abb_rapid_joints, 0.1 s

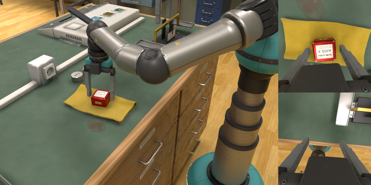R joints 100 26 -84 99 -79 99 -106, 388 -36 225, 0 0 -100, 0 -100 0, 80. L joints 60 52 -61 84 67 -96 132, 447 317 43, -2 9 -100, 97 26 1, 76. Torso joints 259. Camera -73 922 602, 42 -70 -57, -86 -51 0
T_ROB_R: MoveAbsJ [100.4,26.2,-83.5,98.8,-79.0,99.4,-105.9], vmax, fine, tool0;
T_ROB_R: g_MoveTo 80.0;
T_ROB_L: MoveAbsJ [60.4,52.0,-60.9,84.1,67.4,-96.3,131.7], vmax, fine, tool0;
T_ROB_L: g_MoveTo 76.3;
Set_torso [259.4];

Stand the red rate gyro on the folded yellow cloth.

T_ROB_L: MoveAbsJ [63.5,52.7,-59.2,86.1,69.2,-101.3,132.3], vmax, fine, tool0;
